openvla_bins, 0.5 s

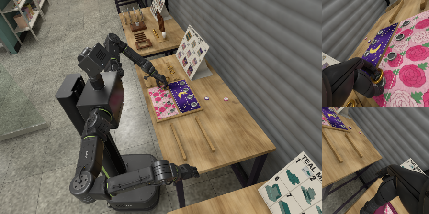R 100 303 919, 13 70 70, 84 -45 30, 81, tips 13 -10 103, 18 89 104, 3 89 105, -11 90 102, -24 88 86. L 12 -153 1648, 15 71 69, -95 -9 30, 27, tips 13 -19 104, 20 -59 106, 5 -59 105, -8 -34 55, -18 -33 50. Base. Camera 1065, -13 -71 -70

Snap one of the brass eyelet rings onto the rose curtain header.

128 128 128 128 128 128 255 128 128 128 128 128 128 128 128 128 128 128 128 128 128 128 118 127 130 128 128 128 86 128 128 128 128 128 128 128 128 128 128 128 128 128 128 128 128 128 128
